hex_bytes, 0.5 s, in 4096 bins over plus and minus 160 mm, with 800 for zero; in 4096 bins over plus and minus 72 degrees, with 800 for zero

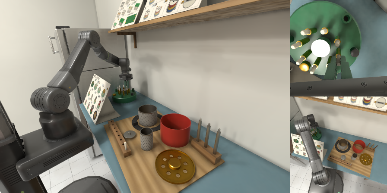R -185 385 1174, 0 100 0, 97 0 -25, 9. Base. Camera 520, -2 39 92, 100 4 0

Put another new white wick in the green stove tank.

8017FC8998007FC800C88800800800
